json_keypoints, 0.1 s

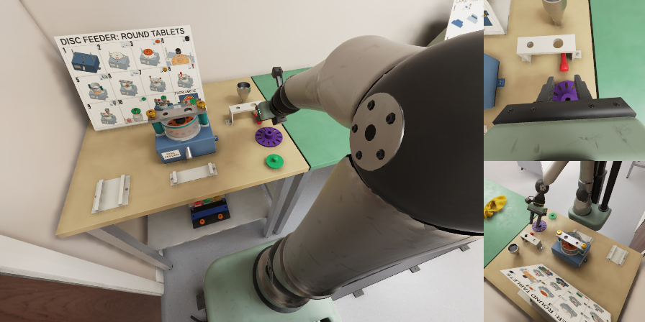R 482 -102 65, 62 3 -79, 5 -100 0, 39. Base. Camera 4 128 485, 59 -18 -79, -29 -96 0
{"arm": {"points": [408.1, -105.3, 159.9, 480.5, -72.2, 65.4, 483.5, -131.5, 65.5]}, "base": [0.0, 0.0, 0.000]}

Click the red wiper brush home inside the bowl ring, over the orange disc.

{"arm": {"points": [410.3, -104.1, 158.0, 483.0, -71.6, 63.4, 485.4, -131.0, 63.6]}, "base": [0.0, 0.1, 0.000]}
